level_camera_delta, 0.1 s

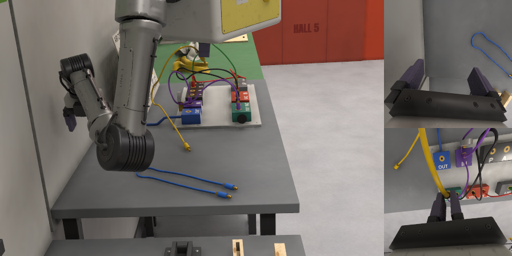R 18 400 1816, -11 99 3, 0 -3 100, 13. L -313 477 1343, 2 97 24, 99 1 -14, 94. Base. Camera 665, -2 35 94, 100 6 0

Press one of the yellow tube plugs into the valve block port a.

R490494566500502517487 L500500500500500500500 B500500500
